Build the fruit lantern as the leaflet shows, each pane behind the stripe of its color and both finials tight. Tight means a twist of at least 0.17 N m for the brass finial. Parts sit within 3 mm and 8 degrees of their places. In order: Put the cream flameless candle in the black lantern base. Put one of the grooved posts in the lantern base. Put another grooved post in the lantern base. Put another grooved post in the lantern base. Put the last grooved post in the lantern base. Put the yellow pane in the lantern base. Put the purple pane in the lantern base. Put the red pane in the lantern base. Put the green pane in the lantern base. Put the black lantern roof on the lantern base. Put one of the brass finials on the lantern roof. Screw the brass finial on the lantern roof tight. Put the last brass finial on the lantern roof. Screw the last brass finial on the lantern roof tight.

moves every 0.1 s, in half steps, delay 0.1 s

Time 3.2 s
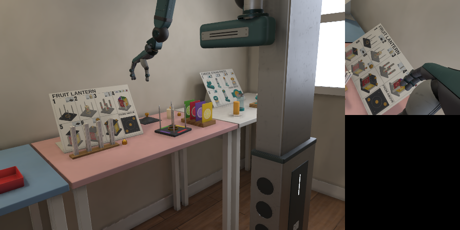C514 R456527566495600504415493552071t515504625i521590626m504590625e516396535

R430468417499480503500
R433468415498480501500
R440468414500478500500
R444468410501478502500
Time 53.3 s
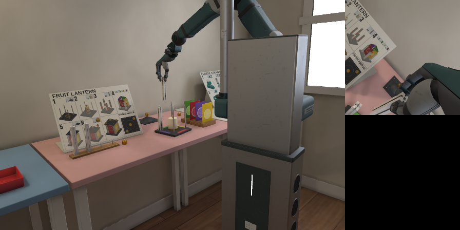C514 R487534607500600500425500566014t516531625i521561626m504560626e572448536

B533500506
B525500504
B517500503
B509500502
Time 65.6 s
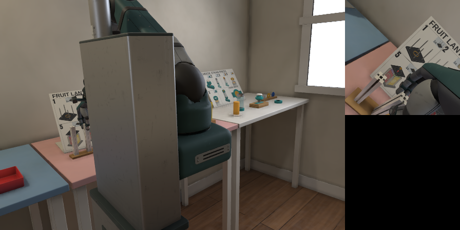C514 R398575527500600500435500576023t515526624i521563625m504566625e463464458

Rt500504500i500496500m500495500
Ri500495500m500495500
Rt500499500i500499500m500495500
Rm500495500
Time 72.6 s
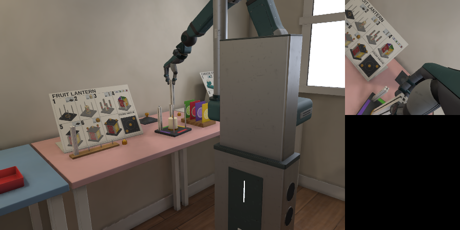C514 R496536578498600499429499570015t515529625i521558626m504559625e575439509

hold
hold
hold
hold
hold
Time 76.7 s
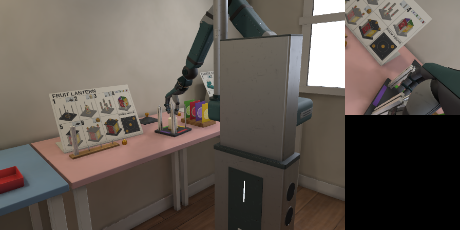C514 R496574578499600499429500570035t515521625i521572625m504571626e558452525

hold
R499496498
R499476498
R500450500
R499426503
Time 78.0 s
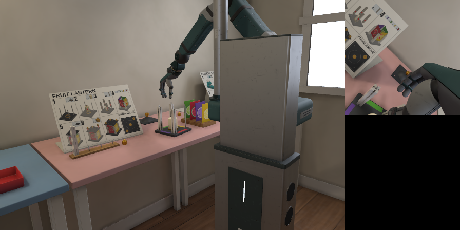C514 R488556601500600499433501574034t515522625i521572626m504572626e559454529

R493502556
R498500530503502501500
hold
hold
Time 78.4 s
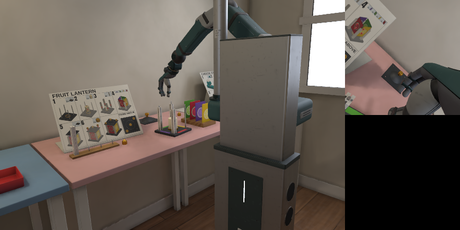C514 R486557614500600500435501576034t515522625i521572626m504572626e557460536

hold
B498500500
B493500500
B485500500
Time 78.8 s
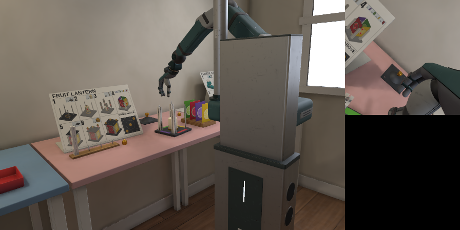C514 R486557614500600500435500576034t515522625i521572626m504572626e556460535

B477500501
B468500501
B461500501
B454500500
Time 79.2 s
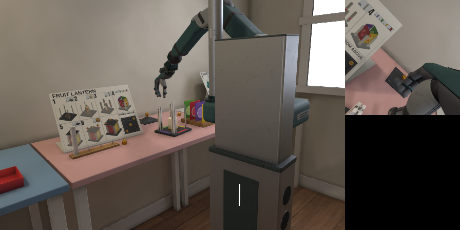C514 R479557607500600500435500576034t515522625i521572626m504572626e550460529

B449500501
B443500501
B438500501
B434500501
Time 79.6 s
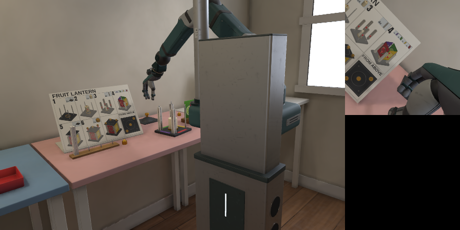C514 R461557590500600500435500576034t515522625i521572626m504572626e529460510

B431500501
B428500502
B428500502
B428500502
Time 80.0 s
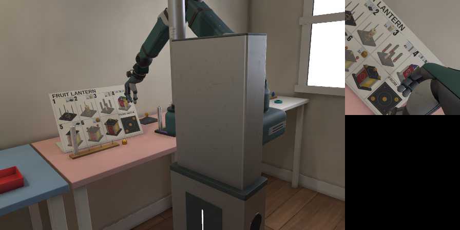C514 R439557568500600500435500576034t515522625i521572626m504572626e507460488

B428500501
B429500501
B432500501
B436500502
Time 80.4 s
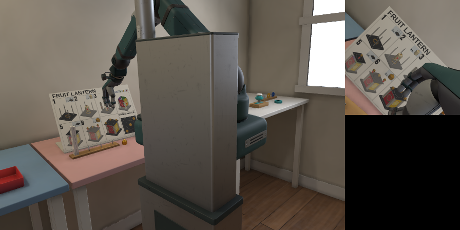C514 R417557546500600500434500575034t515522625i521572626m504572626e486460467

B441500502
B446500501
B452500501
B458500501
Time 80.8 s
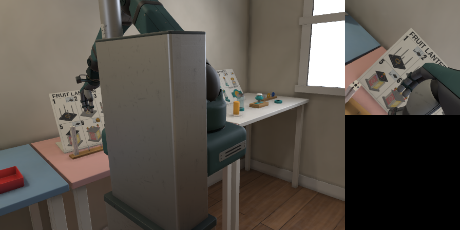C514 R401557530500600500434500575034t515522625i521572626m504572626e472460454

B465500501
B473500500
B481500500
B489500500
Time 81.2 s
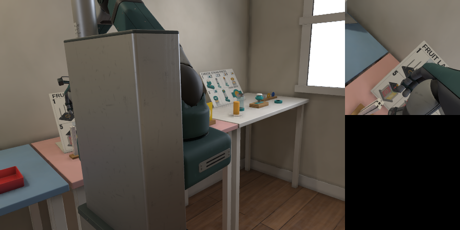C514 R389557519500600500434500575034t515522625i521572626m504572626e461460443

hold
hold
hold
hold
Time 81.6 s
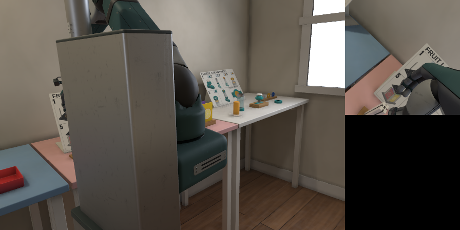C514 R387557517500600500434500575034t515522625i521572626m504572626e459460441

hold
hold
R500532500
R499564498
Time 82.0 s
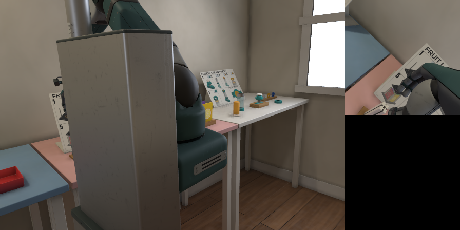C514 R387557518500600500434500575034t515522625i521572626m504572626e459461442

R498578496
R499572498
R501548497
R502524499
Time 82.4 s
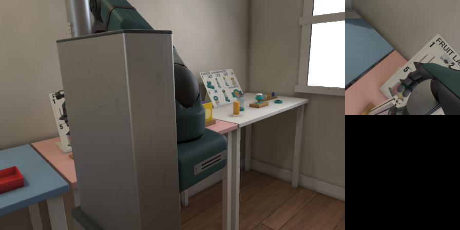C514 R387571517500600500434500575034t515522625i521572626m504572626e456466445

R500510500
R500508500
hold
hold
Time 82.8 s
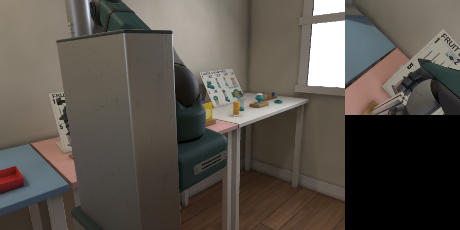C514 R387575517500600500434500575034t515522625i521572626m504572626e455468446

hold
hold
Rt500507500i500495500m500494500
hold
Ri500494500m500494500
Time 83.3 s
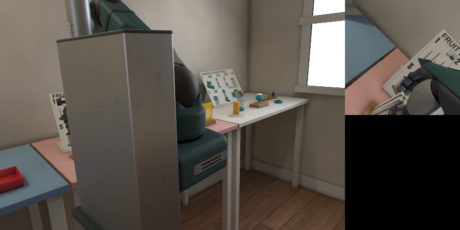C514 R387575517500600500434500575026t515527625i521568626m504567626e455468446

Rt500505500i500494500m500494500
Rt500505500i500494500m500494500
Rt500505500i500494500m500494500
Rt500501500i500494500m500499500
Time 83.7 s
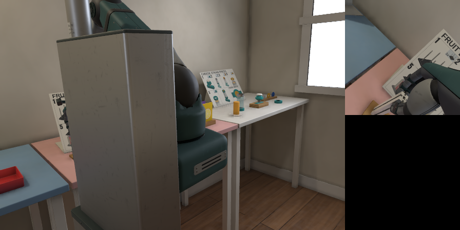C514 R387575517500600500434500575016t515531625i521562626m504562626e455468446

Rt500504499i500498499m500498499
Rt500508497i500497498m500498498
hold
Rt501508498i500495499m500496499
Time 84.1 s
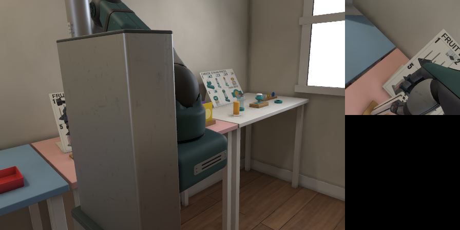C514 R387575517500600500434500575014t515532624i521561625m504561625e455468446

hold
hold
R500498500
R500496500
R502492499
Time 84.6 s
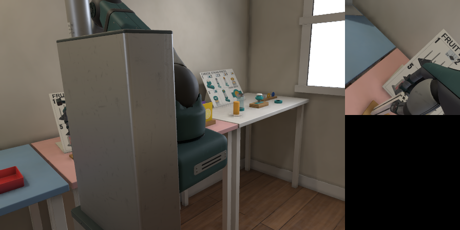C514 R387575517500600500434500575014t515532625i521561626m504560626e455468446

R502484499
R500464500
R500442500
R501422497
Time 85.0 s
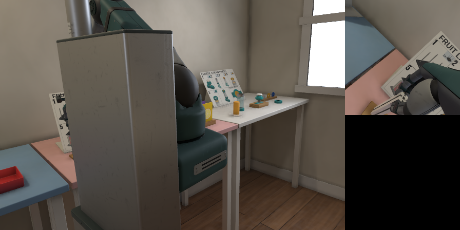C514 R387571517500600500434500575014t515532625i521561626m504560626e456466445

R501412497
R500408500
R499406503
R498406501
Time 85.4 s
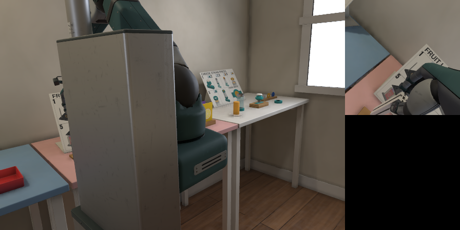C514 R387554517500600500434500575014t515532625i521561626m504560626e460459440

R494412497500498500500
R468432490500494500500
R443456487500492500500
R441482486499492498500
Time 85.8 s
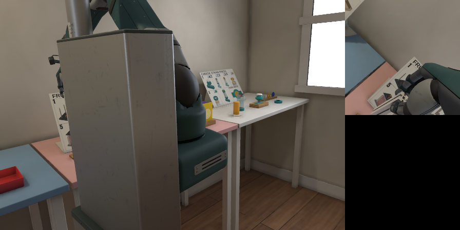C514 R384536516500600500432500574014t515532625i521561626m504560626e463454436

R451496485499492498500
R472500490500496500500
hold
hold
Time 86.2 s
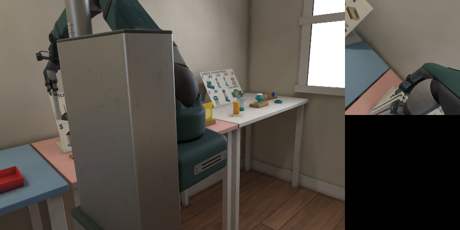C514 R375533514501600500429501570014t516532625i521561626m504560626e458458436

hold
B500500497
B500500487
B500500472
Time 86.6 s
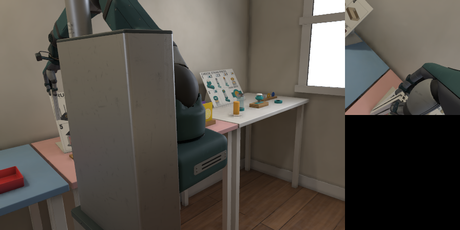C514 R375534514500600500429500571014t516532625i521561626m504560626e459458437

R504500503 B500500457
B500500445
R503500501 B500500435
R502498499 B500500429
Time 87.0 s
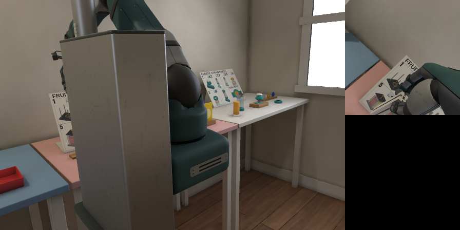C514 R394534529500600500439500580014t516532625i521561626m504560626e467458441

B500500426
R502498499 B500500426
B500500429
B500500436
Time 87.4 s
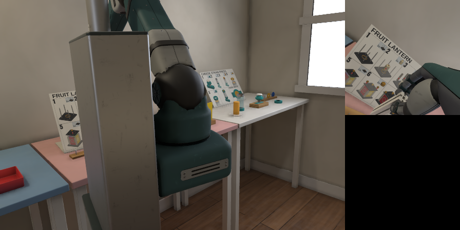C514 R423534544500600500456500590014t516532625i521561626m504560626e477457444

B500500445
B500500457
R497500499 B500500471
B500500486
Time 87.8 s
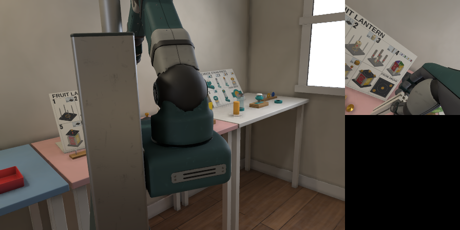C514 R451534553500600500471500596014t516532625i521561626m504560626e487457445

R497498499 B502500497
B507500503
B513500507
R504500500 B520500510
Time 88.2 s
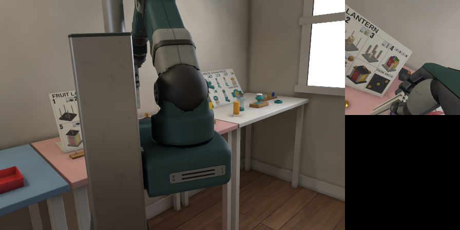C514 R455533554500600500473500596014t516532625i521561626m504560626e489458445

B526500512
Rt499508498 B532500515
B538501518
B544501520
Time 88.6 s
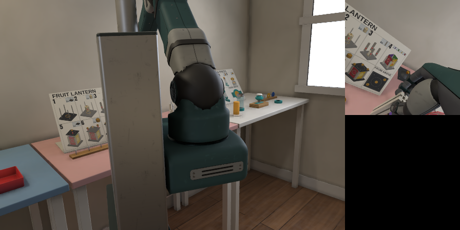C514 R460534556500600500470500595014t515532625i521561626m504560626e497458448

R500500500 B549501521
R500500500 B553501523
B558501526
B562502527
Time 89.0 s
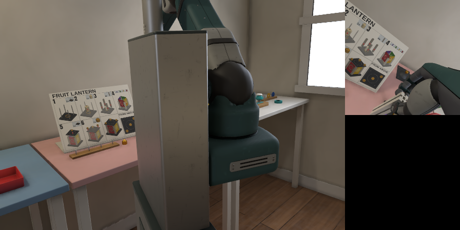C514 R469534559500600500464500593014t515532625i521561626m504560626e513458454

B565502529
B568502529
B571502530
B573502532
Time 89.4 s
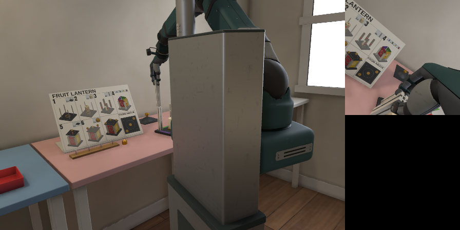C514 R482534566500600500455500589014t515532625i521561626m504560626e539458467

B574502533
Rt501507498 B574502533
B574502533
B574502533
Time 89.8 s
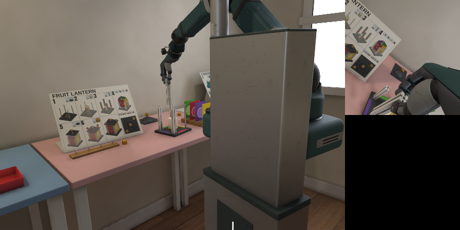C514 R493534573500600500448500585014t515532625i521561626m504560626e555458478

B573502533
B571502532
B570502530
R499498498 B567502529
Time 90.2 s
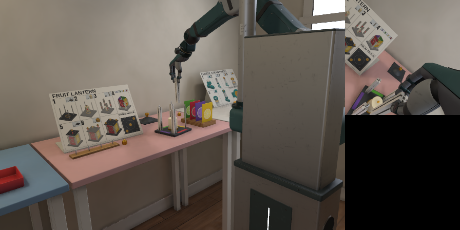C514 R504534582500600500440500580014t515532625i521561626m504560626e576458493

B564502528
B560502526
B556502524
B551502522
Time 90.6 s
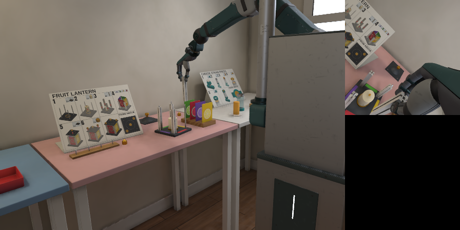C514 R514533590500600500433500574014t515532625i521561626m504560626e592457508

B546501519
B541501516
R500500500 B535501515
R500500500 B529501513
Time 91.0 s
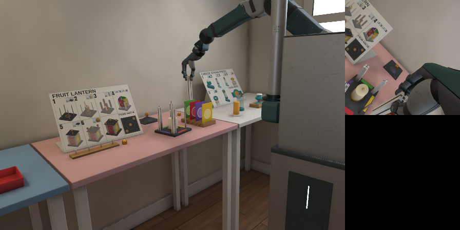C514 R520534597500600500429500570014t515532625i521561626m504560626e604457520

B523501509
B517501506
B511501504
hold
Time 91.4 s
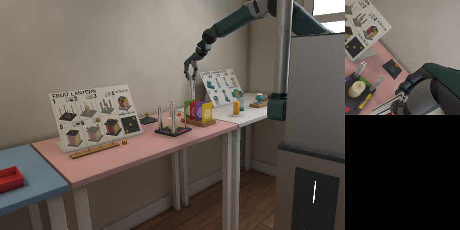C514 R524534601500600500426500568014t515532625i521561626m504560626e609458527

hold
hold
hold
hold
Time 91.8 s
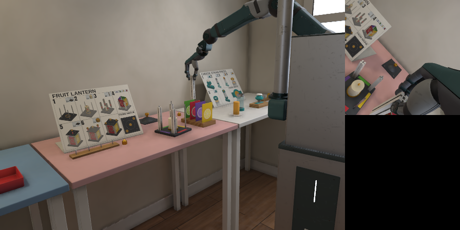C514 R524534602500600500426500568014t515532625i521561626m504560626e610458527

hold
R477502490501496502500 B500500500
R451506480503492501500
R446514478503490501500
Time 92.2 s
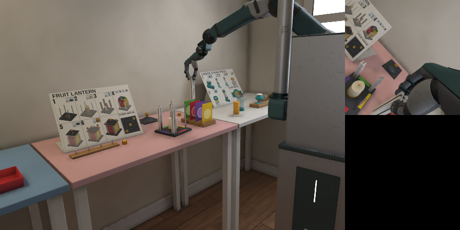C514 R522534601500600500426500567014t515532625i521561626m504560626e609458527

R454522481501492502500
R473518487501496502500
R490512494
R499506498501500502500
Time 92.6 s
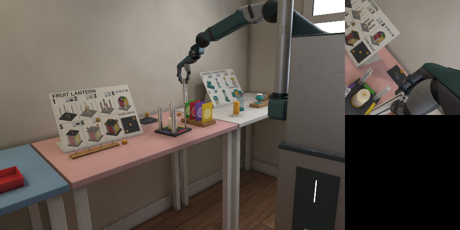C514 R513538597499600501422499562014t515532625i521561626m504560626e604463528

R502506499
hold
hold
hold
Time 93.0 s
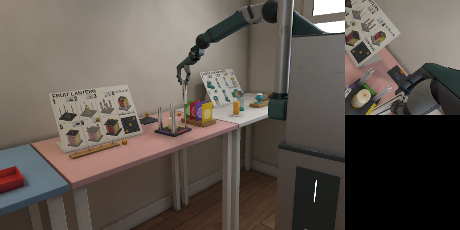C514 R513539597499600502422498563014t515532625i521561626m504560626e604463528

hold
R500500500
R500502500
R500506500
R500508500
R500508500
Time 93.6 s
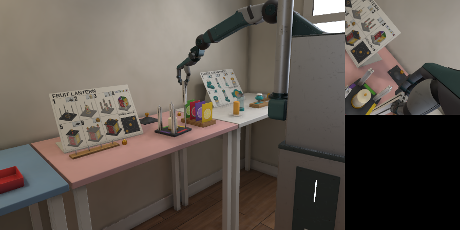C514 R513540597499600502422498563014t515532625i521561626m504560626e604463528

R500508500
R502510499
hold
hold
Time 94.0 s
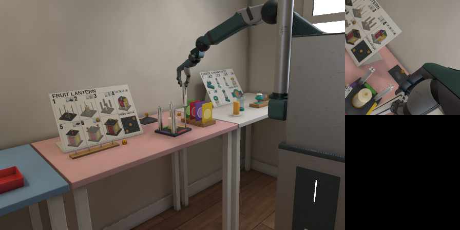C514 R513542597499600501422498563014t515532625i521561626m504560626e603464528

R500498500
hold
R500500500
R500506500
R500514500
R500528500
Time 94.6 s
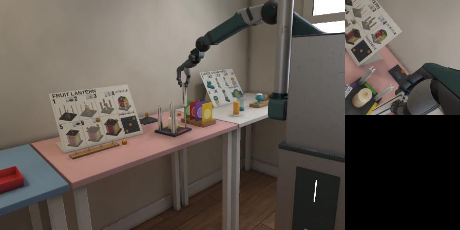C514 R513543598499600502422498563014t515532625i521561626m504560626e603464529

R500540500
R502550499
R502556499
R502560499
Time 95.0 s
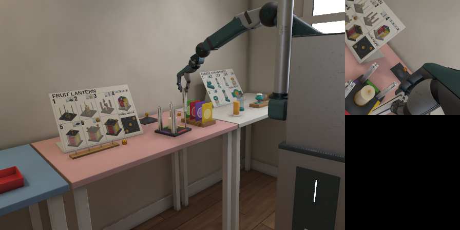C514 R513552598499600501422498563014t515532625i521561626m504560626e601467530

R500562500
R500564500
R502564499
R502554499
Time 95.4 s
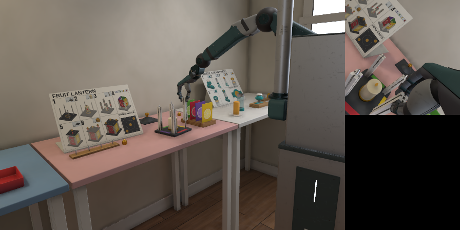C514 R513566598499600501422498563014t515531625i521560626m504560626e598473533

R502538499
R502526499
R500514500
R500508500
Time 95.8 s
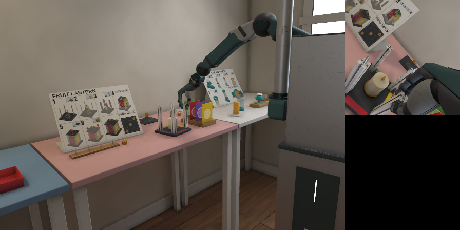C514 R513573597499600501422498563014t515531625i521560626m504560626e597476534

R500504500
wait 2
R500502500t501504499i500498499m500498499
Rt500501500i500500501m500500501
Rt500498500i500502500m500502500
Rt500496500i500504500m500505500
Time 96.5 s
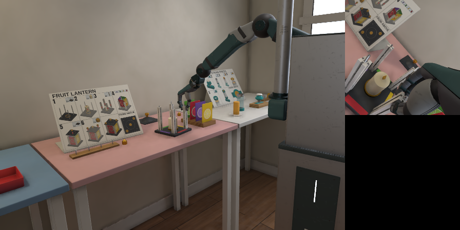C514 R513574597499600502422498563015t515531625i522561626m504560626e596476534

Rt500490499i500511499m500509499
Rm500510499
Rt500495500i500506500
Rt500499500m500503500
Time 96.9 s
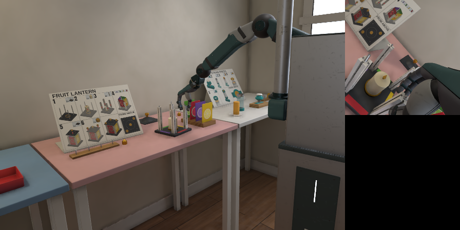C514 R513575597499600501422498563032t515523624i522570626m504569625e596477534

R500486500
R500462500t500501500
R502436499501502502500
R506416499499504503500
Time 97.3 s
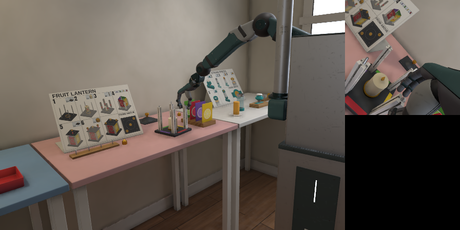C514 R512571598499600502422498563035t515522624i522572626m504572625e597475534

R513424495495512507500
R520452492490520512500
R526480489488526515500
R528494490489526517500
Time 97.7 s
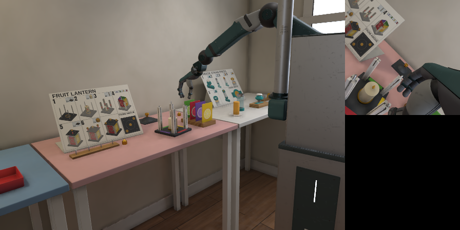C514 R516556596492600498430496571034t515522624i522572626m504572625e604464529

R530500489489526517500
R530502489487526518500
R530502489488526520500
R530502489488526520500
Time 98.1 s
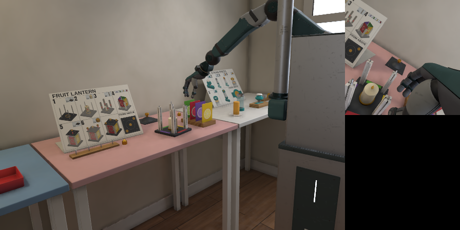C514 R521556593477597492446494584034t515522624i522572626m504572625e608459527

R530502489487526518500
R529504487487526518500
R529504487488524520500
R529502487488524520500
